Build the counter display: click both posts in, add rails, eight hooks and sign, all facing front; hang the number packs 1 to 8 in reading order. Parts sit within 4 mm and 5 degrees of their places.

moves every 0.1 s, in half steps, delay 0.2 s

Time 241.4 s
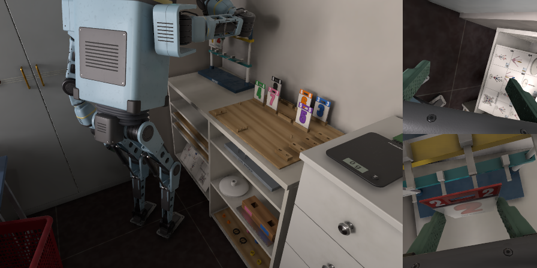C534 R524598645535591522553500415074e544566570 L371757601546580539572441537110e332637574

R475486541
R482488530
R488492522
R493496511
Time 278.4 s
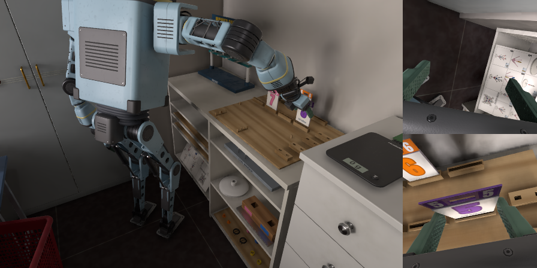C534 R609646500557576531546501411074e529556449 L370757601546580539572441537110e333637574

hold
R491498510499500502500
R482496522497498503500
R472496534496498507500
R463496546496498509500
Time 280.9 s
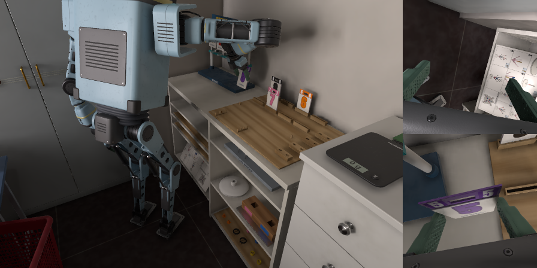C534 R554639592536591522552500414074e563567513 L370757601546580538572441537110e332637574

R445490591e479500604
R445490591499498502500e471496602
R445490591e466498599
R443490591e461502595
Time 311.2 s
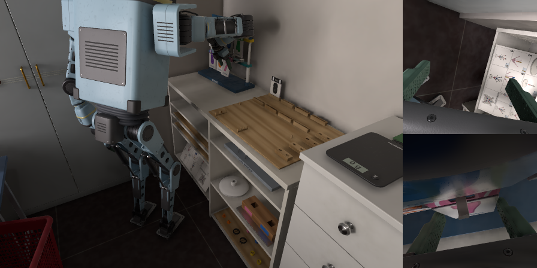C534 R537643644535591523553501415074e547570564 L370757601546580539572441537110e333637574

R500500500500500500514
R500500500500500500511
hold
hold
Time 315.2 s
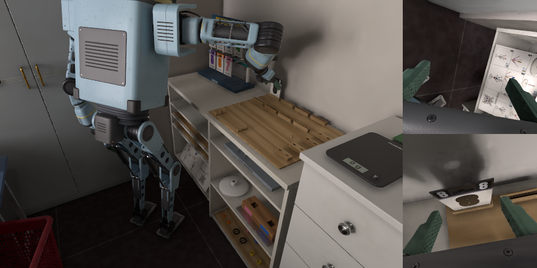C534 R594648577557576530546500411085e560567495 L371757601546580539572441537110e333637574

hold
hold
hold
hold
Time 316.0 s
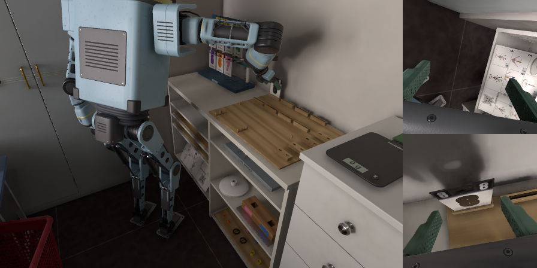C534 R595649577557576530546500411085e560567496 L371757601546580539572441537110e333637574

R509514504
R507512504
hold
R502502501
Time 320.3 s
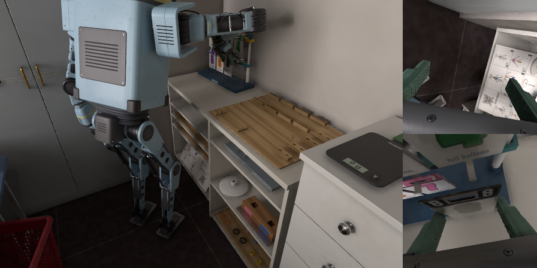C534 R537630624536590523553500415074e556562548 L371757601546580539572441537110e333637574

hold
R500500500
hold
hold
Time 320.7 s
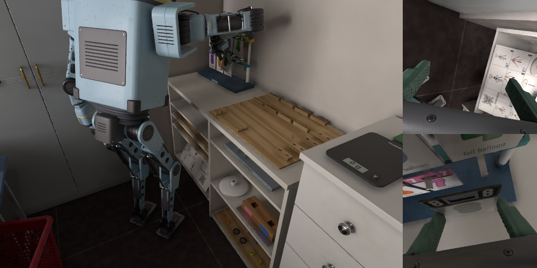C534 R535629626535591523553501415074e555562551 L371757601546580539572441537110e333637574

R503510495
R509520490
R514532485
R517538482501500502500e509512482
R519540482e509510482
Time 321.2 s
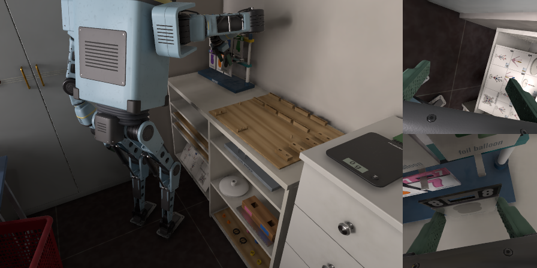C534 R536632625535591523553501415074e556564549 L370757601546580539572441537110e333637574

R516532486
R514520493
R515514500
R515506504500498500500
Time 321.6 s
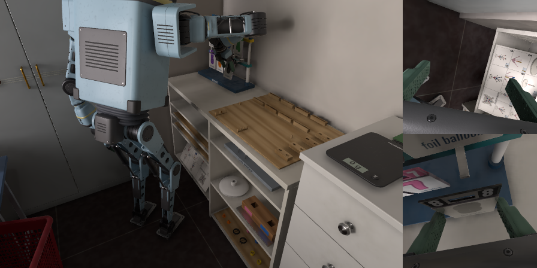C534 R539640622534591523553502415074e557566547 L371757601546580539572441537110e332637574

R515502506
R514500508
R514500510
R514500510
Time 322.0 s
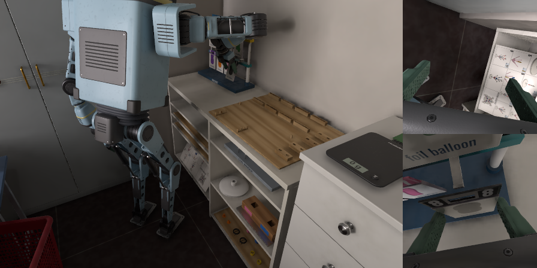C534 R543641623534591524554502416074e558566546 L370757601546580539572441537110e332637574

R514500510
R512502509
R513504507
R511508505
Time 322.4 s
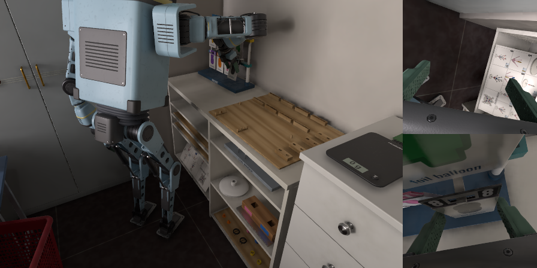C534 R546642625534591524554502416074e557567546 L370757601546580539572441537110e332637574

R507510504
R503508503
hold
hold
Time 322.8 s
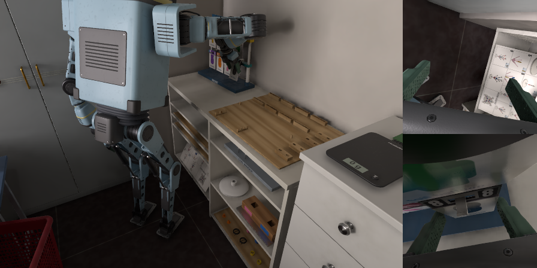C534 R548643626534591524554502416074e557568547 L371757601546580539572441537110e332637574

hold
hold
hold
R500500500500500500514
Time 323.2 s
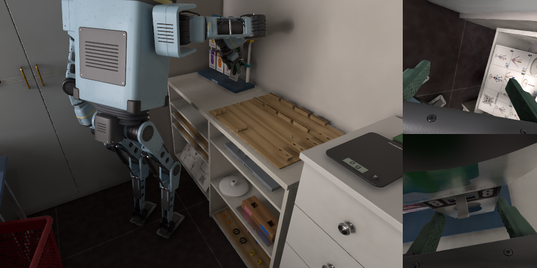C534 R548644626534591524554502416074e557568547 L371757601546580539572441537110e332637574

R500500500500500500512
hold
hold
hold
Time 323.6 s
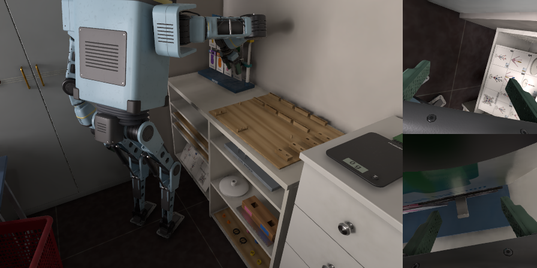C534 R548644626534591524554502416086e557568547 L371757601546580539572441537110e332637574

hold
R499494498
R493482496
R489472493
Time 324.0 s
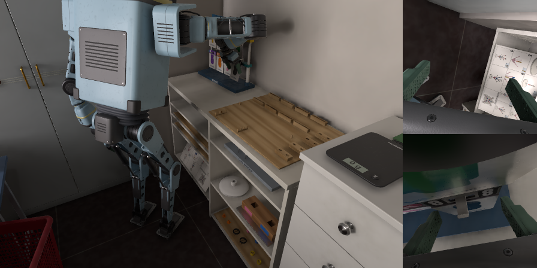C534 R548643626534591524554502416086e557568546 L370757601546580539572441537110e332637574

R488466491
R490466483e505478487
R499472471
R512478455
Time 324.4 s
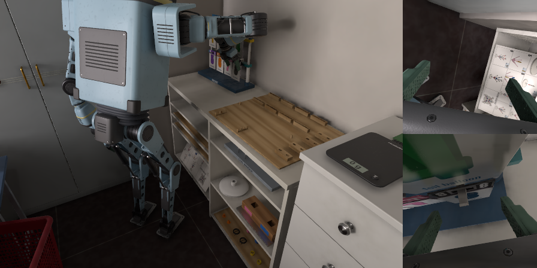C534 R546637624534591524554502416086e558566545 L370757601546580539572441537110e332637574

R521480442
R529478427500502500500
R534478416
R539478407
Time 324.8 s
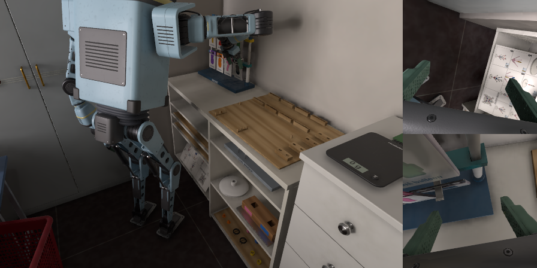C534 R550631611534591524553502415086e562562530 L371757601546580539572441537110e332637574

R541478405498500499500
R547480407
R555484409
R556486411498502499500
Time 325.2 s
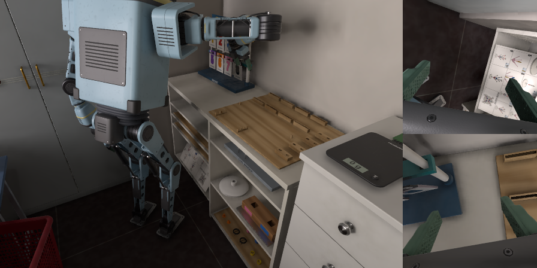C534 R558627593535591524553502415086e563561512 L371757601546580539572441537110e332637574

R555488417
R550490428
R543492439
R534492451
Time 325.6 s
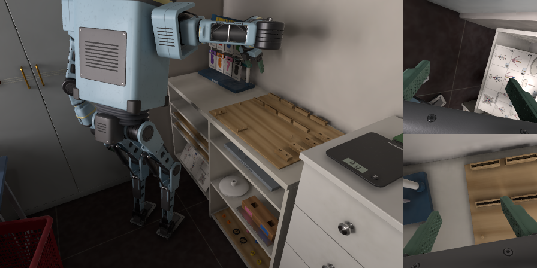C534 R570624574535591523553501415086e558562488 L371757601546580539572441537110e332637574

R524494465
R516498477
hold
hold
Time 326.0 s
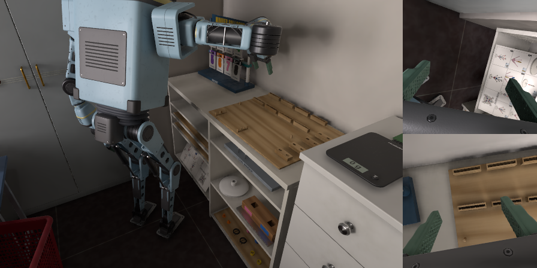C534 R576622564535591523553501415086e553563476 L370757601546580539572441537110e332637574

hold
hold
hold
hold
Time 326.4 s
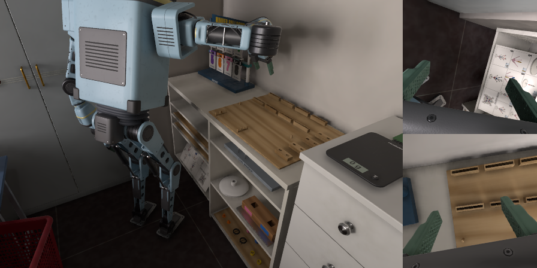C534 R577622564535591523553501415086e552563475 L370757601546580539572441537110e332637574

hold
hold
hold
hold
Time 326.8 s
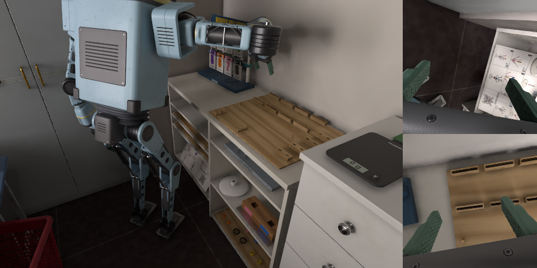C534 R577622564535591523553501415086e552563475 L370757601546580539572441537110e332637574

hold
hold
hold
hold
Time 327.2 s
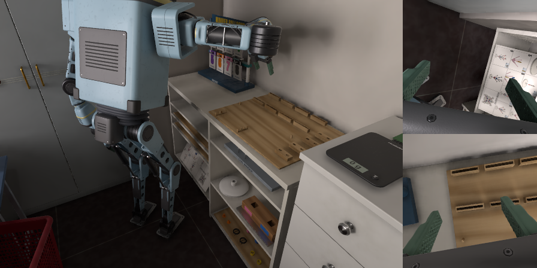C534 R577622564535591523553501415086e552563475 L370757601546580539572441537110e332637574

hold
hold
hold
hold
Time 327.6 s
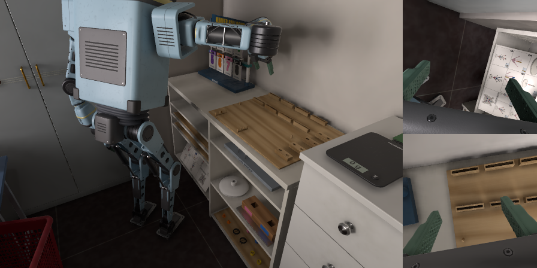C534 R577622564535591523553501415086e552563475 L371757601546580539572441537110e332637574

hold
hold
hold
hold
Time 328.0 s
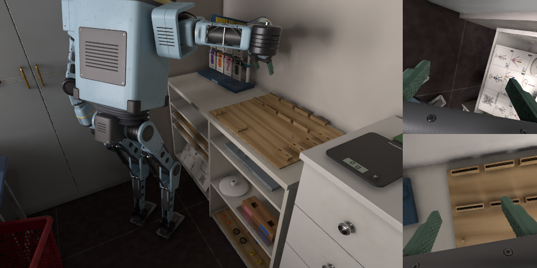C534 R577622564535591523553501415086e552563475 L370757601546580539572441537110e332637574

hold
hold
hold
hold
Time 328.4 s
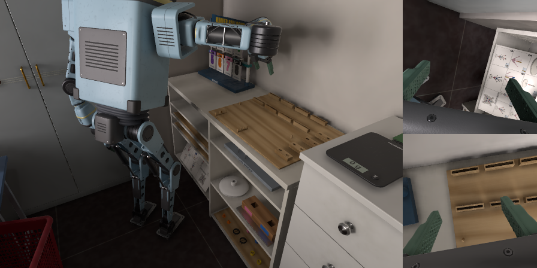C534 R577622564535591523553501415086e552563475 L370757601546580539572441537110e332637574

hold
R497490510500496500460
R494480521500490500460
R491468535498484499460
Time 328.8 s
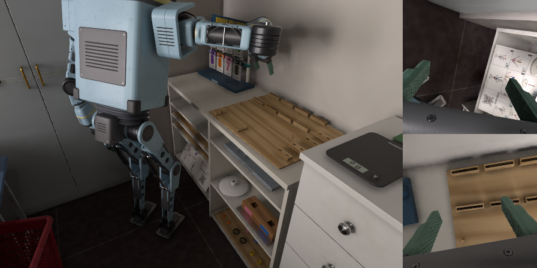C534 R576622564535591523554501416079e552563476 L371757601546580539572441537110e332637574

R486460544498480499460
R483450556498476499472
R483442566498470499500
R481434574498466499500
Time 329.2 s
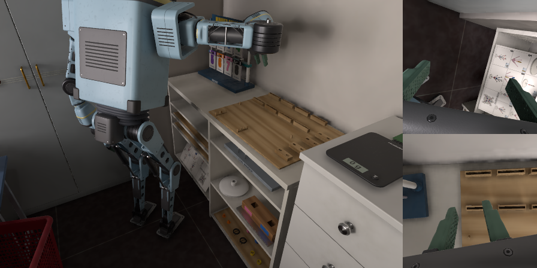C534 R574613574532591527566500425023e556562482 L371757601546580539572441537110e332637574

R478428577498464499500e523474564
R476426576498464499500e518468565
R478426577498464499500e515464570
R478430577498462501500e511466575
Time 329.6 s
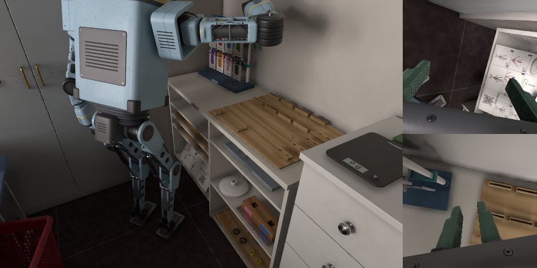C534 R570599588525591533582499442022e559559492 L371757601546580539572441537110e333637574

R477428579498462501500e507464576
R478430577498464501500
R475430578498464499500
R475434578498464499500
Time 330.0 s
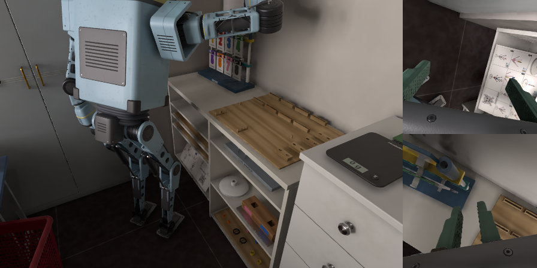C534 R564583605514592537595499468022e562551508 L370757601546580539572441537110e333637574

R473436580498464501500
R473444578498464501500
R472454577500464500500
R472468575500462500500e472474582
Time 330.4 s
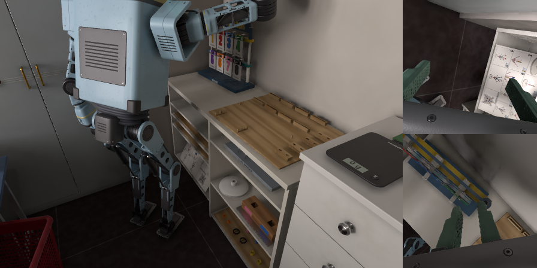C534 R559569623502593538600499496022e560543527 L370757601546580539572441537110e333637574

R471480571498462501500
R470494567498464501500
R471504565498464499500
R471516563498466499500
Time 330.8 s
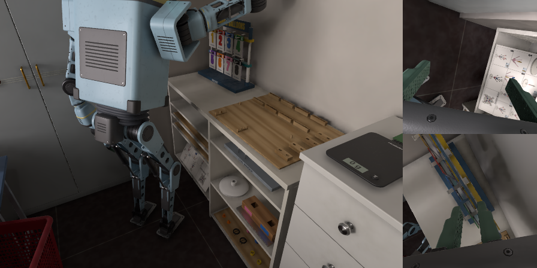C534 R552562641489593535596501528022e552538550 L371757601546580539572441537110e332637574

R473522557498470499500
R475532547498476499500
R480536538500482500500
R487536526
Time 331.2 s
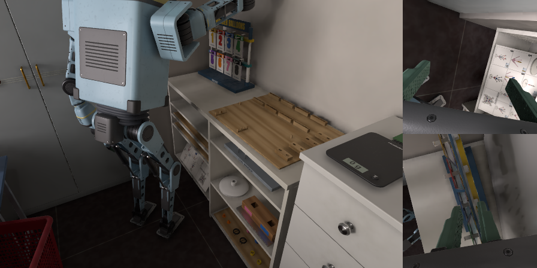C534 R546567653482594530587501550022e544540565 L370757601546580539572441537110e332637574

R494530515500498500500
R497518503
hold
R500500500
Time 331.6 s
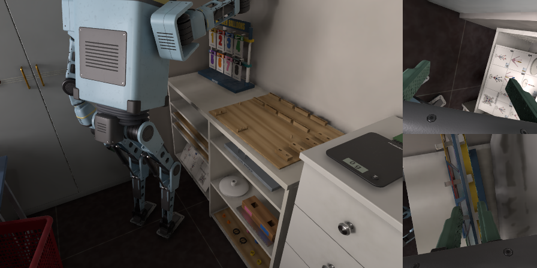C534 R544573657480594529585502553022e542543568 L371757601546580539572441537110e332637574

hold
hold
R497508503
R495518505502498499500e503502497
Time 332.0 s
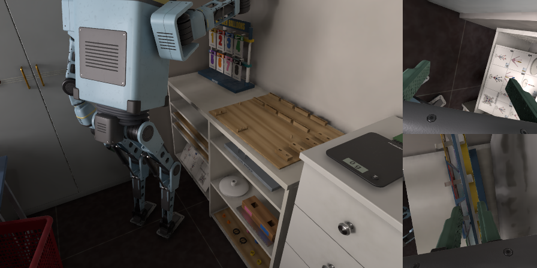C534 R544573657480594529585501553022e542543568 L370757601546580539572441537110e332637574

R494524507
R496522507
R496522507
R497512505
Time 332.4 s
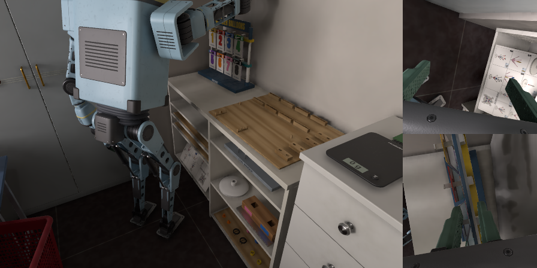C534 R543577658481593530584500554022e543543568 L371757601546580539572441537110e333637574

R497512503
R497512503
hold
hold
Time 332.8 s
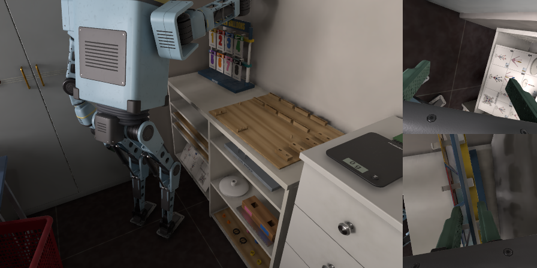C534 R542581659481593530584500554022e542546569 L371757601546580539572441537110e333637574

hold
R500500500500500500478
hold
hold
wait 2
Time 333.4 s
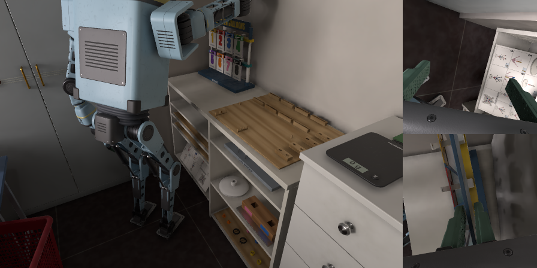C534 R542581660481593530584500554007e542546569 L370757601546580539572441537110e333637574

hold
hold
R500496500
hold
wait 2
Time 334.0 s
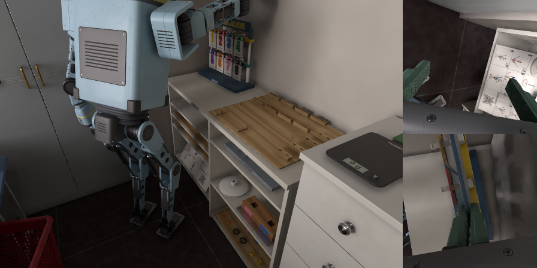C534 R542581660481593530584500554004e542546569 L370757601546580539572441537110e333637574

R500498500499500502500
R500498500497502505500
hold
R498502499
R498504499
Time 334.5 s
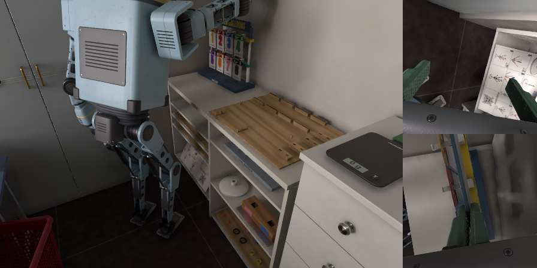C534 R542580660479593529585503553004e542546570 L371757601546580539572441537110e333637574

R500506500
R500508500
R500510500
R500508500
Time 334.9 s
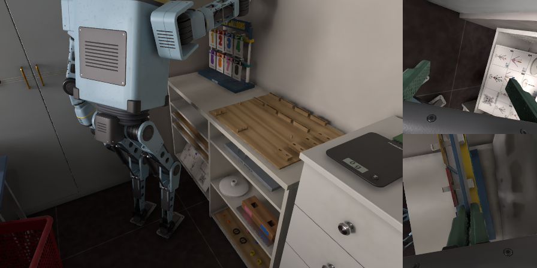C534 R542581660479593529585503553004e542546570 L371757601546580539572441537110e333637574

R500506500
hold
hold
R498506499499500502526
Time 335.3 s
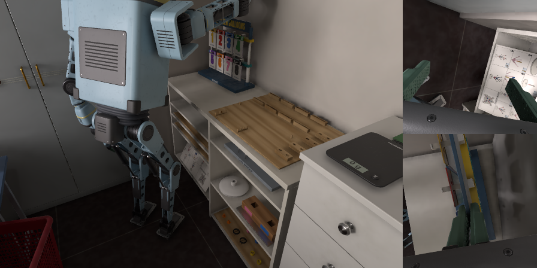C534 R542581660479593529585503553004e542546570 L370757601546580539572441537110e333637574

hold
R500502500
hold
R501492498
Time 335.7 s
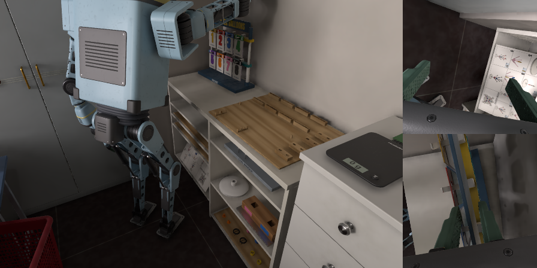C534 R542582660478593529585503553030e542547570 L371757601546580539572441537110e333637574

R503482495
R507468489
R510454484
R509444473
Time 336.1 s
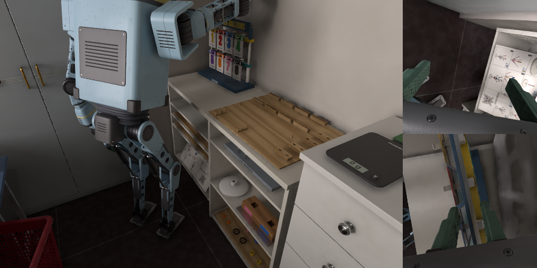C534 R542579659478593529585503553030e542546570 L370757601546580539572441537110e333637574

R504438460501500498500e517466465
R500438452
R496448451
R496466460
